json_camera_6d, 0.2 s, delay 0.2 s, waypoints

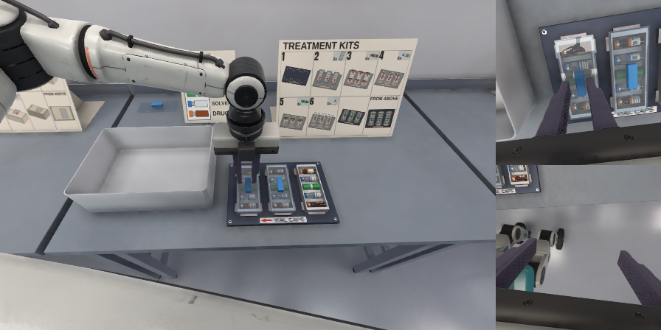R 362 36 184, 0 61 79, 98 14 -11, 128. L -3 33 502, 0 61 79, 100 -2 1, 26. Base. Head 10 52. Camera 490, 0 -61 -79
{"right": {"position": [0.362, 0.036, 0.184], "rotation": [0.174, -0.777, 0.605, 0.985, 0.137, -0.107], "gripper": 0.128}, "left": {"position": [-0.003, 0.033, 0.502], "rotation": [-0.025, -0.793, 0.609, 1.000, -0.022, 0.012], "gripper": 0.026}, "base": [0.000, 0.000, 0.000], "head": [0.175, 0.910]}

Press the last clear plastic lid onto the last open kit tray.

{"right": {"position": [0.362, 0.036, 0.184], "rotation": [0.174, -0.777, 0.605, 0.985, 0.137, -0.107], "gripper": 0.128}, "left": {"position": [-0.023, -0.006, 0.487], "rotation": [-0.033, -0.788, 0.615, 0.999, -0.027, 0.019], "gripper": 0.026}, "base": [0.000, 0.000, 0.000], "head": [0.175, 0.910]}
